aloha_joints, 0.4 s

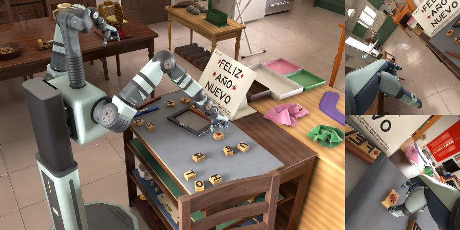R joints 134 7 -20 102 -6 5 8, 560 -372 61, 0 0 -100, 93 -38 0, 37, tips 12 5 105, 13 73 105, 6 37 62, -8 34 55. L joints 170 -12 -43 107 -44 -31 0, 467 312 332, 0 0 -100, -100 0 0, 60, tips 13 11 103, 13 -88 104, 5 -37 62, -8 -34 55. Torso joints 652. Base. Camera -630 -1229 1108, 59 58 -55, 70 -71 0
[2.971, -0.207, -0.743, 1.867, -0.768, -0.537, 0.004, 0.75, 0.013, 0.011, 0.103, 0.013, -0.088, 0.104, 0.005, -0.037, 0.062, -0.008, -0.034, 0.055, 2.337, 0.120, -0.351, 1.772, -0.107, 0.082, 0.144, 0.46, 0.012, 0.005, 0.105, 0.013, 0.073, 0.105, 0.006, 0.037, 0.062, -0.008, 0.034, 0.055, 0.652, 0.000, 0.000, 0.000]

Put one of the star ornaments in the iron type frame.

[2.972, -0.207, -0.743, 1.868, -0.768, -0.537, 0.003, 0.75, 0.013, 0.010, 0.103, 0.013, -0.089, 0.104, 0.005, -0.036, 0.062, -0.009, -0.034, 0.055, 2.258, 0.134, -0.338, 1.743, -0.094, 0.126, 0.155, 0.46, 0.012, 0.005, 0.105, 0.013, 0.073, 0.105, 0.006, 0.036, 0.062, -0.008, 0.034, 0.055, 0.652, 0.000, 0.000, 0.000]
